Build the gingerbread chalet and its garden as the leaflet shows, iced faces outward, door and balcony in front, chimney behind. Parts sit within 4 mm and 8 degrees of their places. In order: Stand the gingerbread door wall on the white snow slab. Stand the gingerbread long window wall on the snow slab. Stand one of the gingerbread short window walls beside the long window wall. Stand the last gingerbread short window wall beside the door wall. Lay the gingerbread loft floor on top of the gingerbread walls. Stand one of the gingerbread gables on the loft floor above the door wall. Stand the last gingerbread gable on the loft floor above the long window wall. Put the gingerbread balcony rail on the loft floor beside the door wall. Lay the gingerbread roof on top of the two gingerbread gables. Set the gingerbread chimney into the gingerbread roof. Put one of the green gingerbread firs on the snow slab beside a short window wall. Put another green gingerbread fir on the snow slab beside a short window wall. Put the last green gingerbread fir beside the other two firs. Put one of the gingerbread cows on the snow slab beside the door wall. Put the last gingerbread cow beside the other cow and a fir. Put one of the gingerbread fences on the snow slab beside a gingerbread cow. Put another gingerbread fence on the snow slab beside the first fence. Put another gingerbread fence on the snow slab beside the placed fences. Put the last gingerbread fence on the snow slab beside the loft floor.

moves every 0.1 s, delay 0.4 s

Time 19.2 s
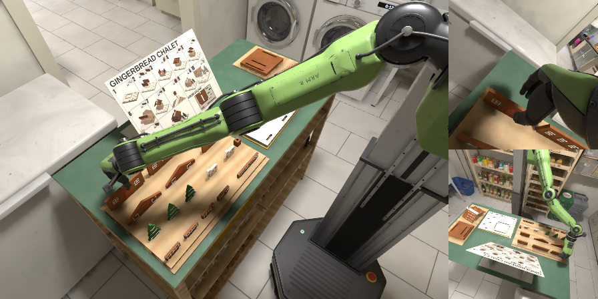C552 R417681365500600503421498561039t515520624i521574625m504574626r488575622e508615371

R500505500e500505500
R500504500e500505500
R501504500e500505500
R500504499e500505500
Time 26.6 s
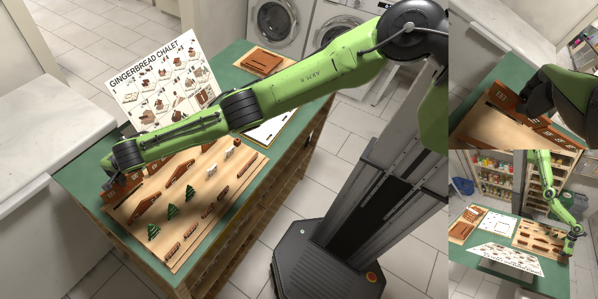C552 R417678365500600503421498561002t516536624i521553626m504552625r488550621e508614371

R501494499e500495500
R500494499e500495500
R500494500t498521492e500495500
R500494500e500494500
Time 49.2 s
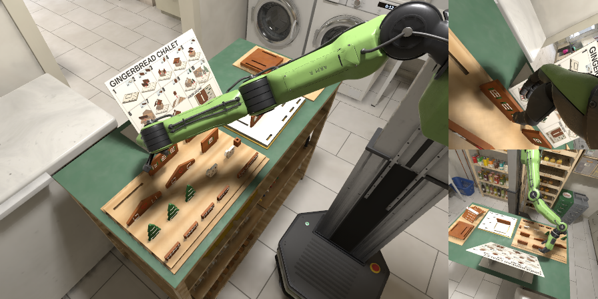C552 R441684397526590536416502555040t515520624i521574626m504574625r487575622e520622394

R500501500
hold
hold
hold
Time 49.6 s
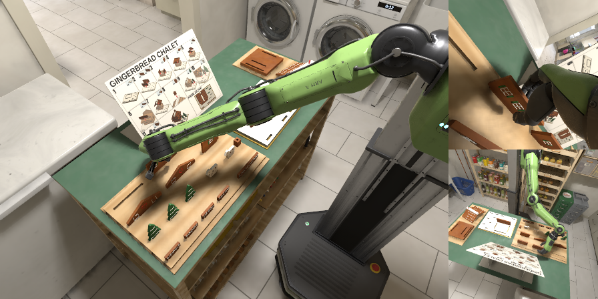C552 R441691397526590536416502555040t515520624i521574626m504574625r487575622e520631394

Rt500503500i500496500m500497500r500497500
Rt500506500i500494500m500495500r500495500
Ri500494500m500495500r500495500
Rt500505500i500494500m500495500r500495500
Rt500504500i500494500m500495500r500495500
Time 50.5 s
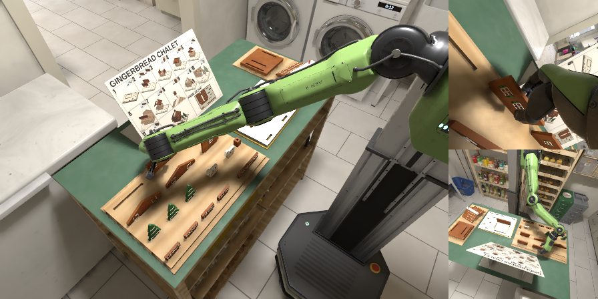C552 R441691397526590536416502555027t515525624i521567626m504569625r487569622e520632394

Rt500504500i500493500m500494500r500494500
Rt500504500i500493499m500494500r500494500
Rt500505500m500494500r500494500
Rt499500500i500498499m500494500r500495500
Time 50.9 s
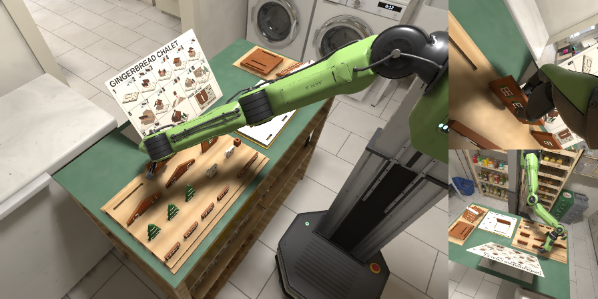C552 R441691397526590536416502555016t515530624i521559626m504562626r487562622e520632394

Rt500507498i500494498m500499499r500493500
Rt501515495i499489496m500498498
Rt502523491i499486494m501497497
Ri499486494r501495498
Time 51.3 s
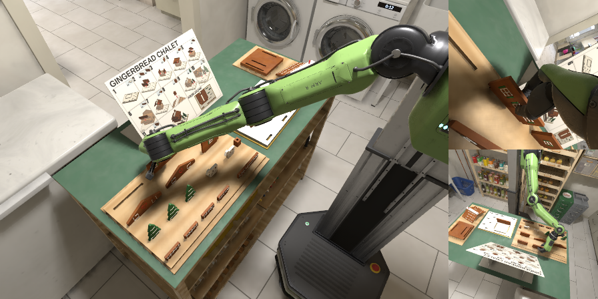C552 R441691397526590536416502555006t515533625i521553626m504555626r487554622e520632394

Rt502522492i499485494m500496498r502494497
R500497499m500496498e500497500
R500490499e500490500
R500482500r501496498e500483500
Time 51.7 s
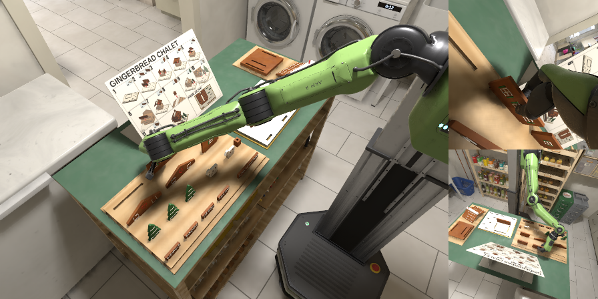C552 R441691397526590536416502555003t515534624i521553626m504552624r487550623e520632394

R501474500e500478501
R501472500e500477501
R501474500e500477501
R501477500e500478500
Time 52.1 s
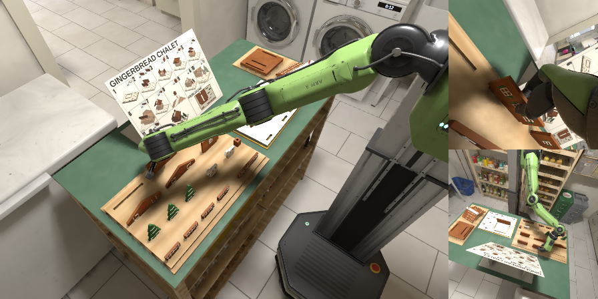C552 R441690397526590536416502555002t516534624i521552626m504552624r488549622e520630394

R500477500e500478500
R500477500e500478500
R501477500e500478500
R501482500e501479499
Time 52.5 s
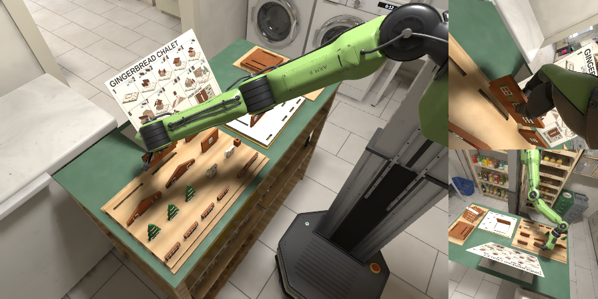C552 R441679397526589537416501555002t516535624i521553626m504551624r488548622e519620394

R501490500e501485499
hold
Rm500498499
hold
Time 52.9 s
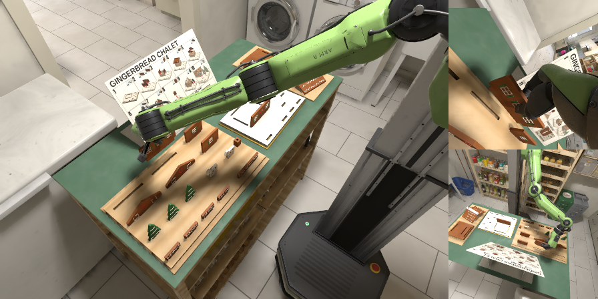C552 R441669397526589537417501555002t516535624i521553626m504551624r488548622e519610394

hold
hold
B498500500
B491500500
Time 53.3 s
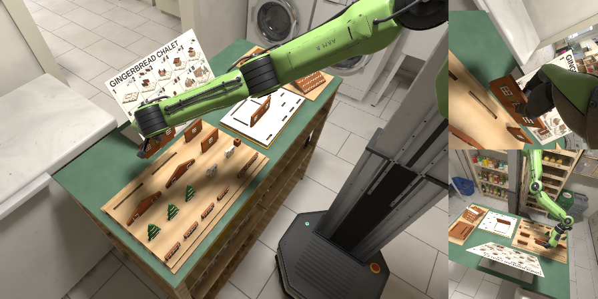C552 R441667397526590536416502555002t516535624i521553626m504552624r488548622e520607394

B481500500
B470500500
B461500500
B453500499
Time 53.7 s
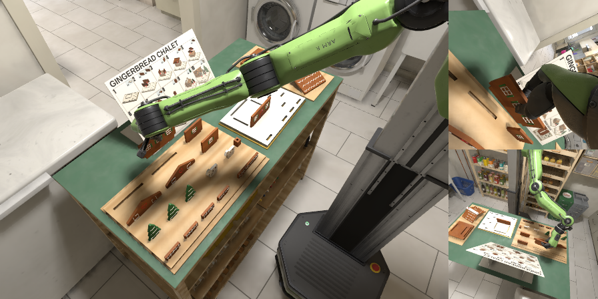C552 R441667397526590536416502555002t516535624i521553626m504552624r488548622e520607394

B446500499
B439500500
B435500500
B432500500
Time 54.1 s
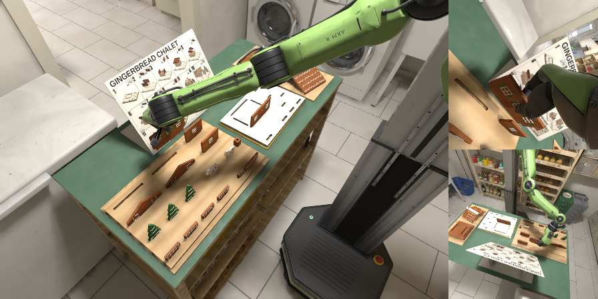C552 R450667408526590536416502555002t516535624i521553626m504552624r488548622e527607403

B431500499
B431500499
B433500500
B436500500
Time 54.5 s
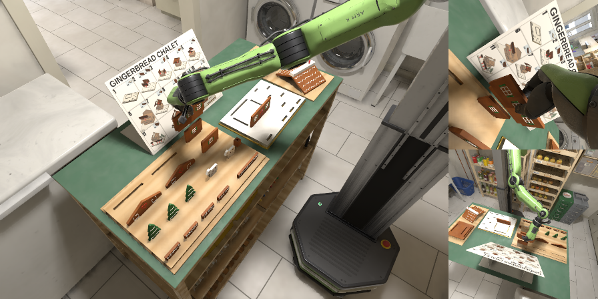C552 R466667429526590536417502555002t516535624i521553626m504552624r488548622e543607423

B441500500
B448500499
B455500500
B463500500
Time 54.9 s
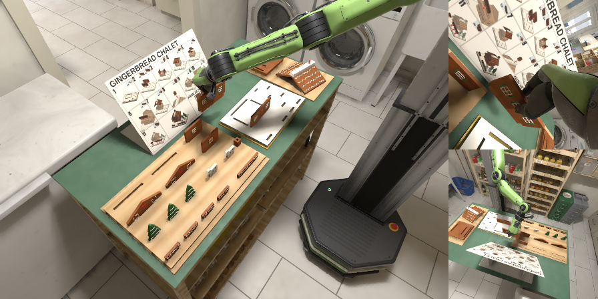C552 R485666452526590536417502555002t516535624i521553626m504552624r488548622e561607446

B473500500
Rt500522492m500498500 B483500500
hold
hold
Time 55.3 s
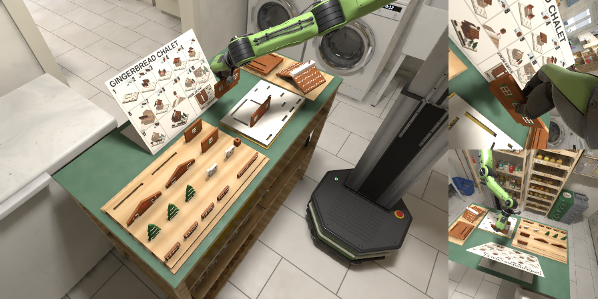C552 R499666469526590536417502555002t516535624i521553626m504552624r488548622e576607464

hold
R499500498501498500500 B499500500
R501498499501496501500
R501498500501494503500
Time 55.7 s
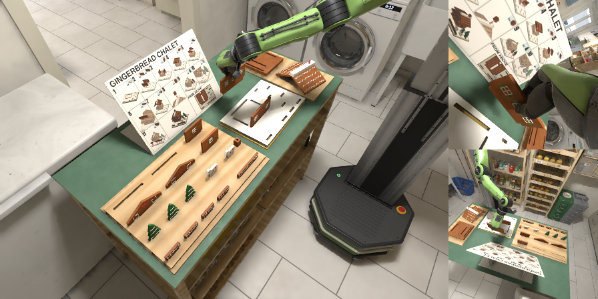C552 R502666474526590536417502555002t516535624i521553626m504552625r488549622e581607471

R501498498502492503500
R500499495502490503500
R500499494502488503500
R502499495502487504500
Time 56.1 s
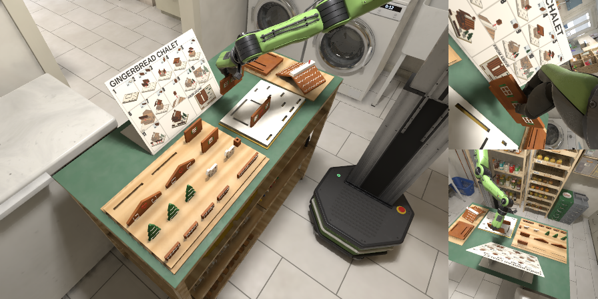C552 R502666474523590538414500552002t516535624i521553626m504552625r488549622e582607472

R503499495502487504500
R503499495502487503500
R503500495502487503500
R504501495502487503500
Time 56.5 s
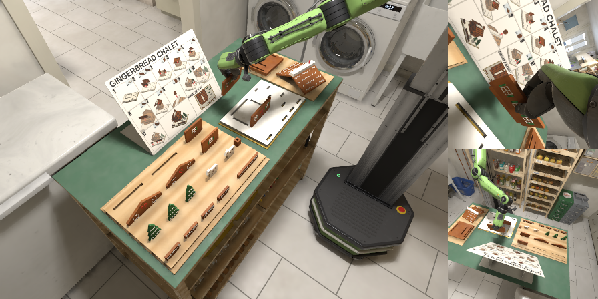C552 R502666472512589544407494538002t516535624i521553626m504552625r488549622e585609477

R505500496502487503500
R505500496502487503500
R506500496501487503500
R506501496501487502500
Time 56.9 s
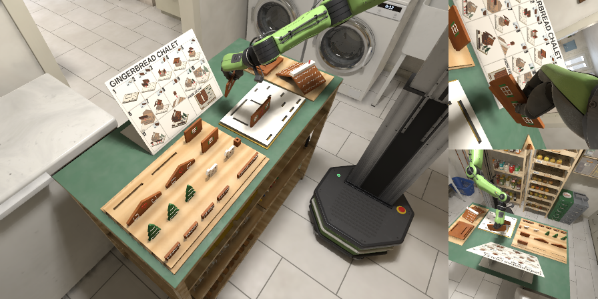C552 R504666470499588548402489519002t516535624i521553626m504552625r488549622e589610485

R505500497502486502500
R506501497501486502500
R506501496501486501500
R506501496501487501500
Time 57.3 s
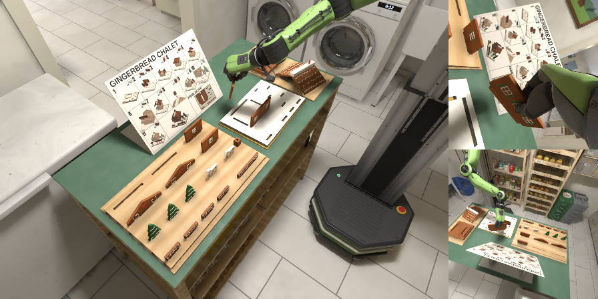C552 R506665468485586548401484499002t516535624i521553626m504552625r488549622e593609494

R506500496501487501500
R506500497501486500500
R506500497501486500500i499484493m501497498
R506501497501487499500
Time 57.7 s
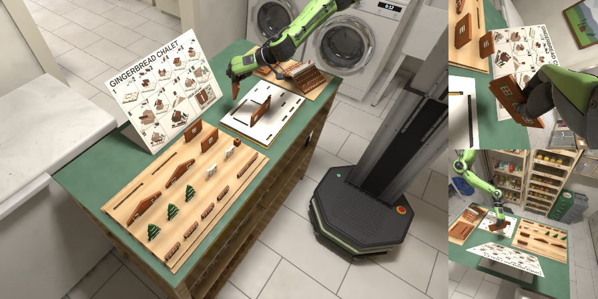C552 R508666467474585546404482478002t516535624i521553626m504552625r488549622e595604501

R506501497501487499500
R506500498501486499500i495487495m500498499
R507500498501486498500
R507500498502487498500
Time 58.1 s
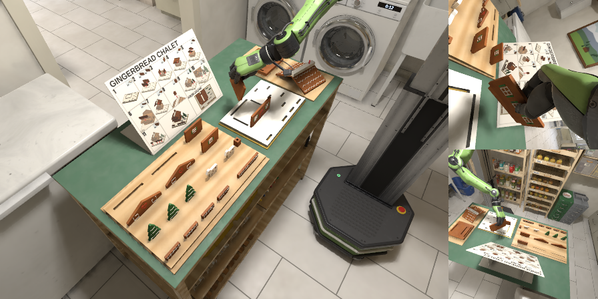C552 R511666466464584541411482459002t516534625i524552626m504551625r488549622e595598507

R506500498502487498500
R505500498501486497500
R505500499501486497500
R505499499502487497500
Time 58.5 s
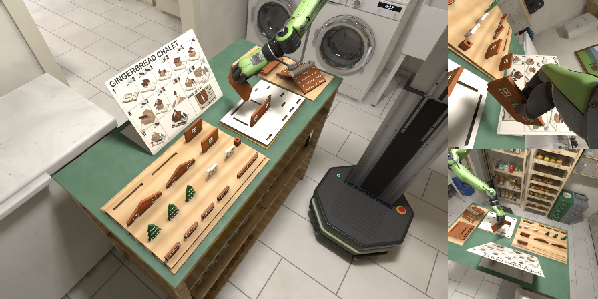C552 R513666465458584535421485441002t516534625i522551626m505552624r488549622e594591511

R504499498502488497500
R503499498501489497500
R502498499501490498500
R501498499501493498500
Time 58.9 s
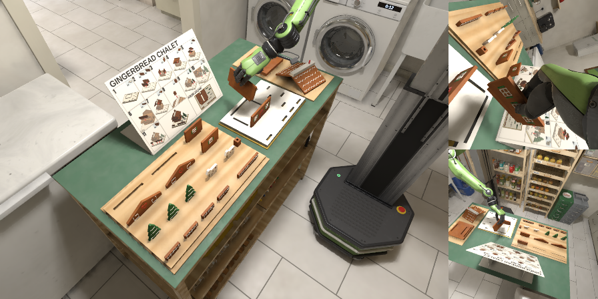C552 R516666464455585528434489426002t516534625i522552626m505552624r488549622e591583513

R501499499501495498500
hold
Ri498486494r501495497
hold
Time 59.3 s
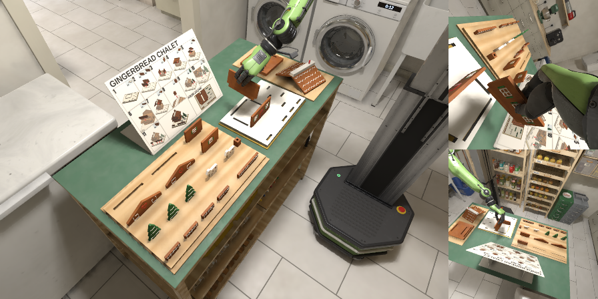C552 R517665463454586522446493416002t516534625i522552626m505552624r488549622e588577513

hold
R500499500500498500500
R500499499501496499500
R501498499501494499500
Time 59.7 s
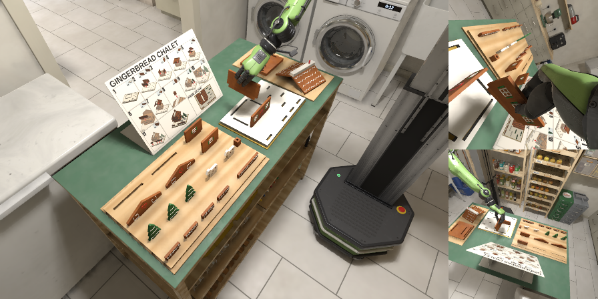C552 R517665463455587521448494415002t516534625i523552626m505552624r488549622e587575512

R501498498501492498500
R501496498501489498500
R501495498502487497500
R500495498502487497500
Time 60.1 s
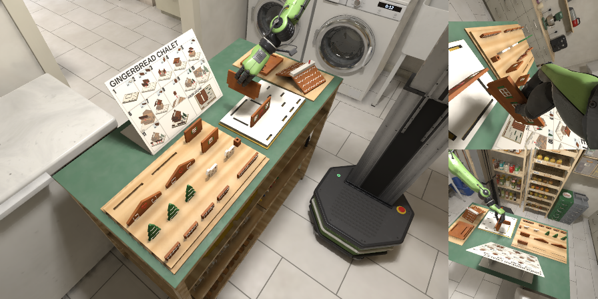C552 R517665463454587520452495413002t516534625i523551626m505552624r488549622e586574512

R500494498502487497500
R499493499502487497500
R499492499501487497500t501523491i496485493
R499491500501487497500
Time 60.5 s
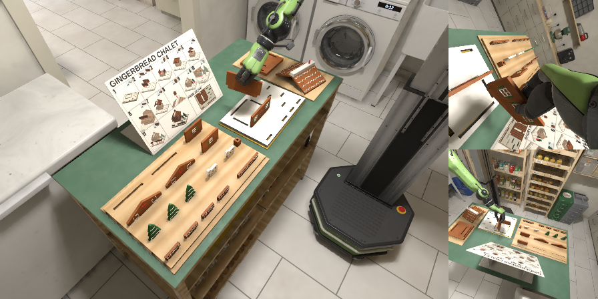C552 R518664462455588514467498406002t516534625i523551626m505552624r488549622e584569511

R498490500501486498500
R498489500501486498500t503522492r500499499
R498489500501486498500
R498488500501487499500
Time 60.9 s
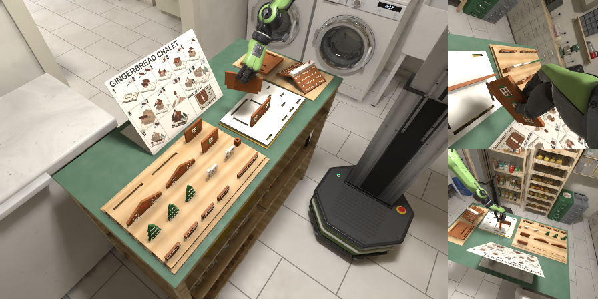C552 R517661462456590508486501401002t515535625i518553626m505552624r488548621e580564507

R498487501501487499500
R499485502501486499500i503483493r500501500
R498484502500486499500
R498484501500487499500
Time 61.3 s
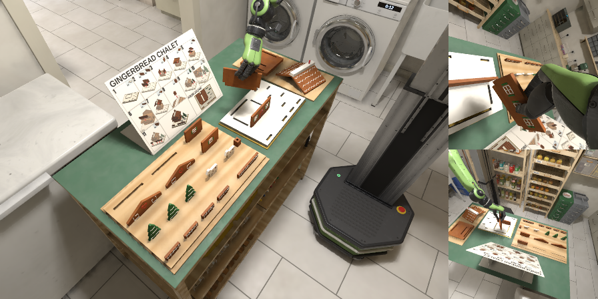C552 R516656462458591500507503400002t515535624i516553626m505551624r488547620e577560504

R498483501500487500500
R498483502500486500500
R499482503500486500500
R498480504500486500500t502521492i503482493
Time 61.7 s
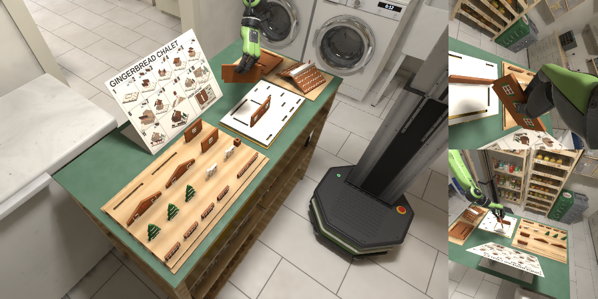C552 R516650463460591492527503404002t515535624i517553626m505552624r488548621e575557501

R498479505500487500500
R498478504500487500500
R499478503500486500500
R500477503500486500500
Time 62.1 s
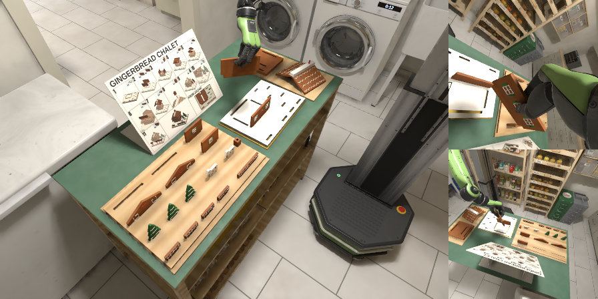C552 R515642465462591483546503411002t515535624i517553626m505552624r488549621e573554497

R500476504500486500500
R500474505500487500500
R500473505500487500500
R501473505500486500500
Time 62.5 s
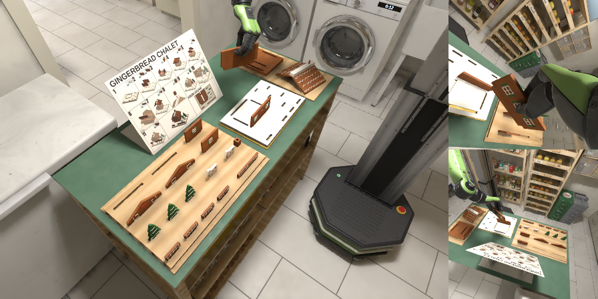C552 R514633467466591476563503423002t515535624i517553626m505552625r488549621e571552493

R501474505501486500500
R501476504501488500500
R502480503500491500500
R502485502500493500500
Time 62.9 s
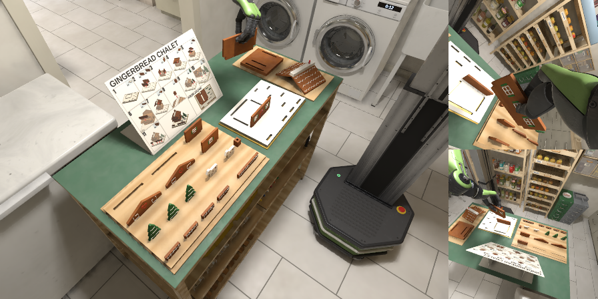C552 R513622469472591469577503437002t515535624i517553626m505552625r488549621e569549489

R501489502500495500500
R501494501
R501498500500499500500
hold
